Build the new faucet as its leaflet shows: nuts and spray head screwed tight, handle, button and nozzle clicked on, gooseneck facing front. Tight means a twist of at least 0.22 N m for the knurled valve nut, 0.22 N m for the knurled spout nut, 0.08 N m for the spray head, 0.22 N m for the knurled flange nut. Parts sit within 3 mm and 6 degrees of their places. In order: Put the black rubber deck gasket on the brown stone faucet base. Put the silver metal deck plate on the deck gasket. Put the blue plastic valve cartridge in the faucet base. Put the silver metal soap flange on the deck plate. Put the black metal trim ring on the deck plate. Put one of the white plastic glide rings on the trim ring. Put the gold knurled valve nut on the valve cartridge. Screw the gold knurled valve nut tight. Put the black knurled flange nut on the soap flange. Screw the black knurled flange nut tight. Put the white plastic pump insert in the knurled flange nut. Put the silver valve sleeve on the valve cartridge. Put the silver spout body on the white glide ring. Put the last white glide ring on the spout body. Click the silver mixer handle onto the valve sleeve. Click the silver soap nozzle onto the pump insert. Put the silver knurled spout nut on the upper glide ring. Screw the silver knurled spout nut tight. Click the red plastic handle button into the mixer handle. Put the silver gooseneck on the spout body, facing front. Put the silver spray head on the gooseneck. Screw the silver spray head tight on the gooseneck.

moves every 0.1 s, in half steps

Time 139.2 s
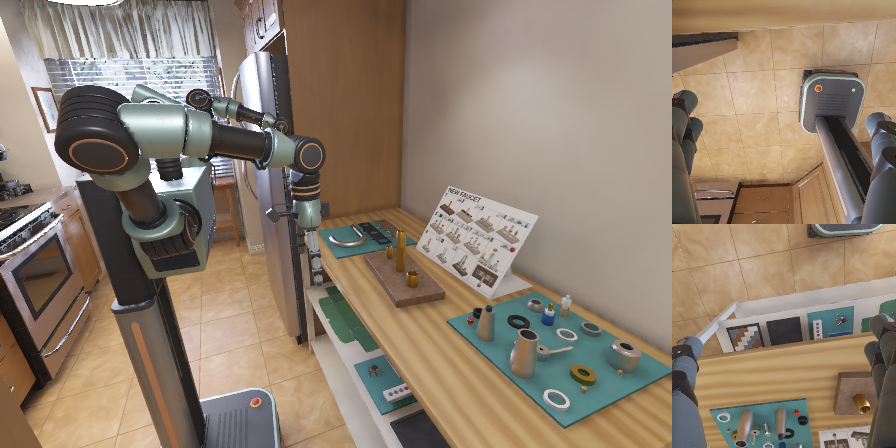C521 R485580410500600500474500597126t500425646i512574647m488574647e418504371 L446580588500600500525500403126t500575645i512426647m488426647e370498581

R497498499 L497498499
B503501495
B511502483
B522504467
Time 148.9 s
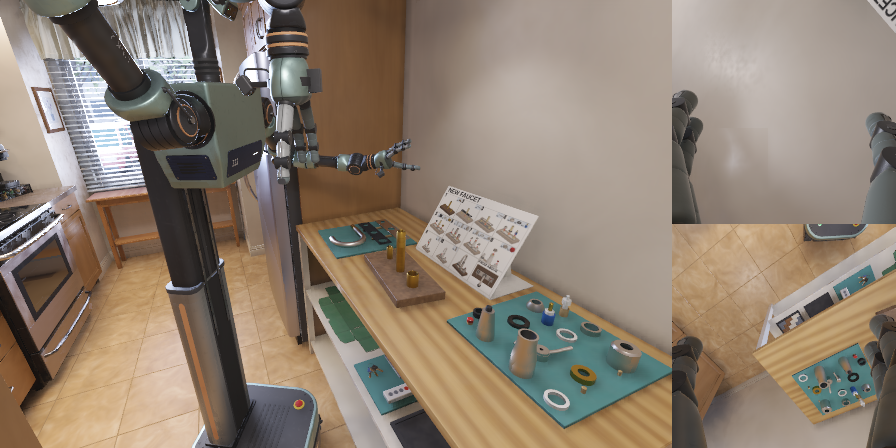C521 R486520380500600500514500599126t500425646i512574647m488574647e409444371 L571553566590483459539573556126t500575645i512426647m488426647e441554603

L500634504424476553500
L499652498426476561500
L501646497438478565500
L504624500458482561500
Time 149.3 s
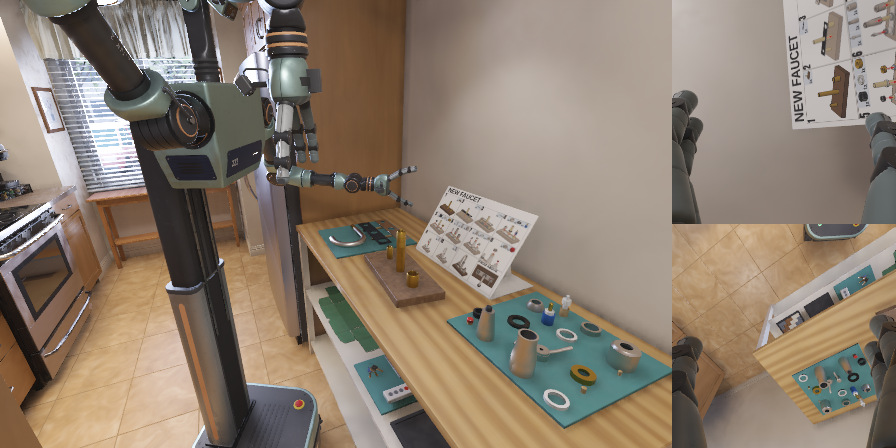C521 R486520380500600500514500599126t500425646i512574647m488574647e409444371 L572587567598511481490599506126t500575645i512426647m488426647e437568590

L503602507475486556500
L502582514486488551500
L498568522494490548500
L494554526498492546500
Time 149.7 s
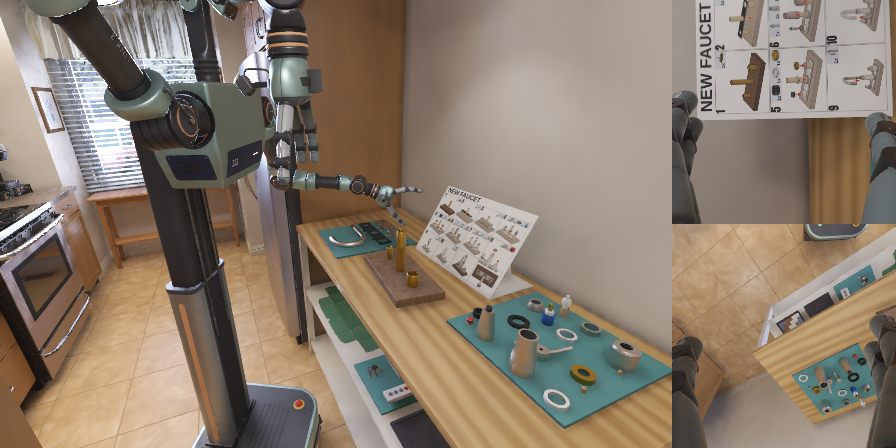C521 R486520380500600500514500599126t500425646i512574647m488574647e409444371 L573607570589544486455589491126t500575645i512426647m488426647e442571585

L489546531499492546500
L484538535501492545500
L480530534502492542500
L477522533503490540500
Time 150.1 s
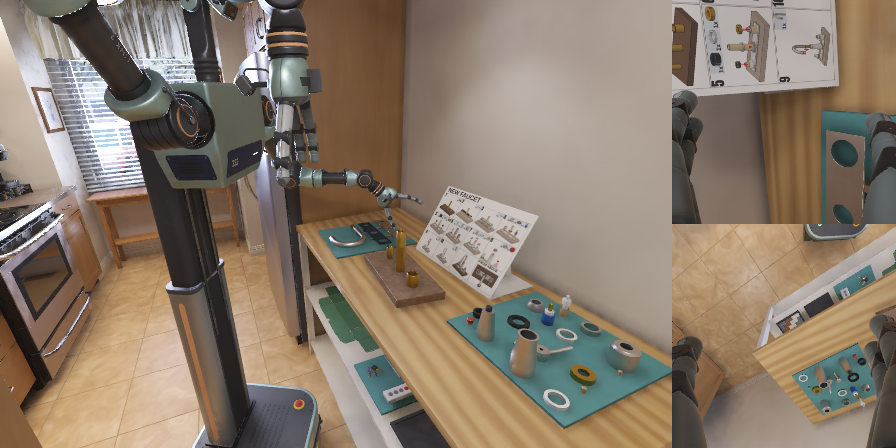C521 R486520380500600500514500599126t500425646i512574647m488574647e409444371 L570617577571570491430570488126t500575645i512426647m488426647e449569586

L473516533503490538500
L470512532502492536500
L469508530502492536500
L468504526501492534500
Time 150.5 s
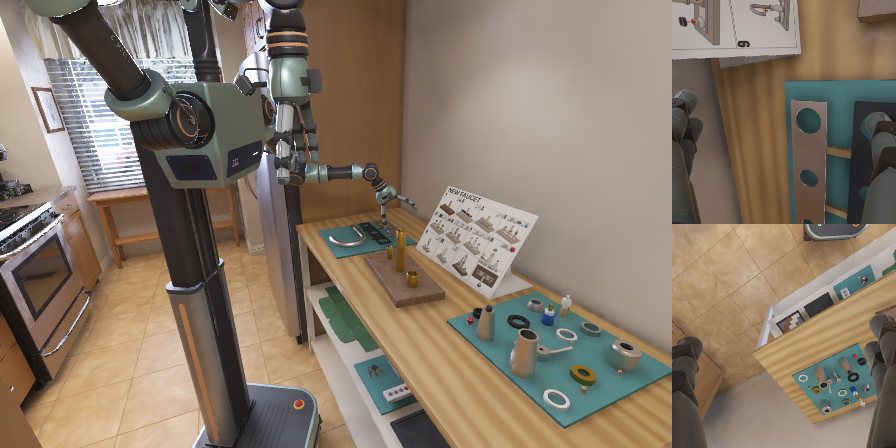C521 R486520380500600500514500599126t500425646i512574647m488574647e409444371 L564620583551586496415549483126t500575645i512426647m488426647e454567587

L467498525500492532500
L466496523501492528500
L468492522501492528500
L467490520500492526500
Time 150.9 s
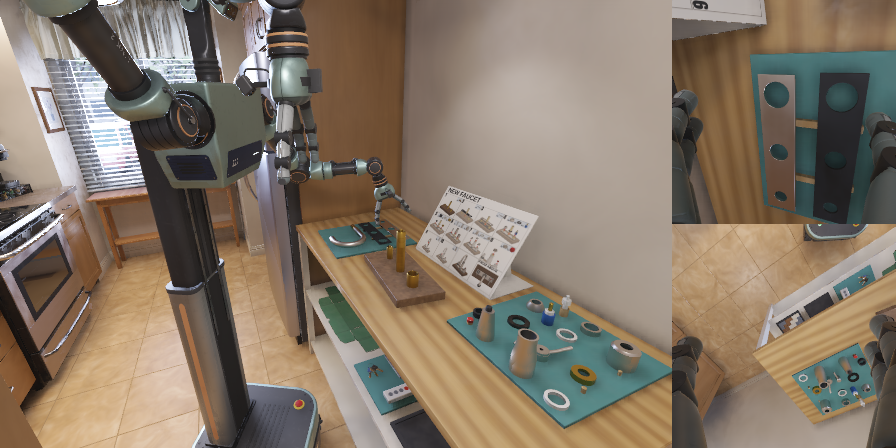C521 R486520380500600500514500599126t500425646i512574647m488574647e409444371 L557620588531595499407530478126t500575645i512426647m488426647e459564588

L468488517499492524500
L469488515501494523500
L473486513500494522500
L474488511501494517500
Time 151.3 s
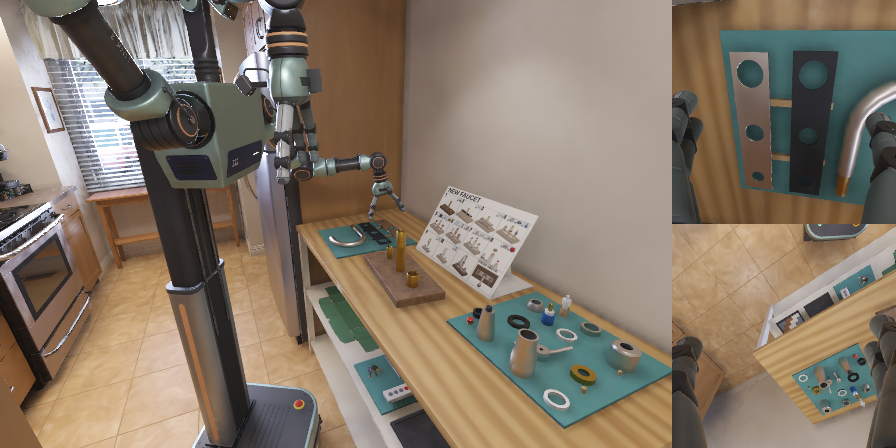C521 R486520380500600500514500599126t500425646i512574647m488574647e409444371 L551619591517599500405516474126t500575645i512426647m488426647e462562588

L476488510500496515500
L478488509500496515500
L482488508501496513500
L484488504499498509500
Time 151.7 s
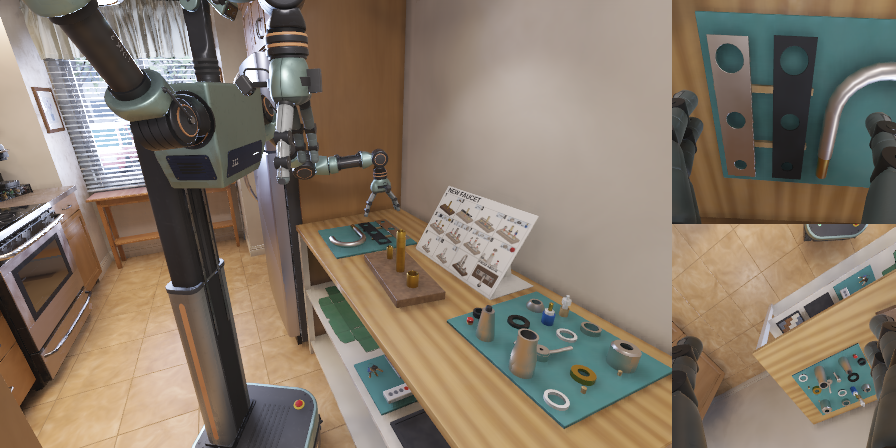C521 R486520380500600500514500599126t500425646i512574647m488574647e409444371 L546616593505600500404505471126t500575645i512426647m488426647e464561589

L488490503499498507500
L490492502500498506500
L494496500
hold
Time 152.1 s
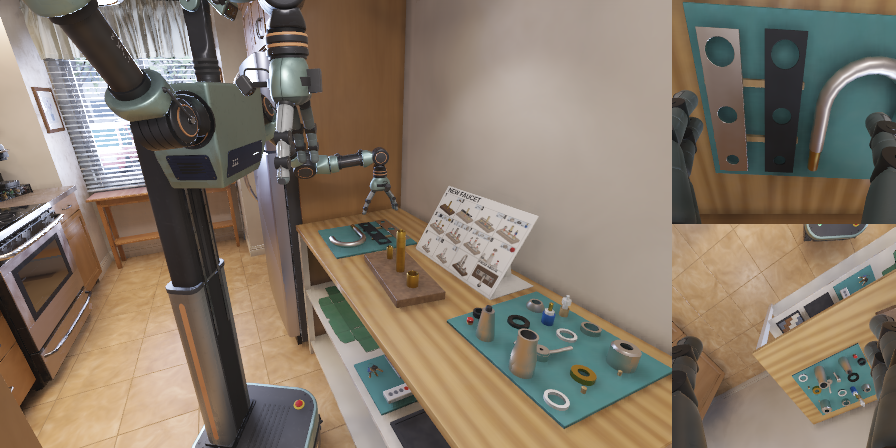C521 R486520380500600500514500599126t500425646i512574647m488574647e409444371 L544615594500600500405500470126t500575645i512426647m488426647e465560589

hold
hold
hold
L496496500
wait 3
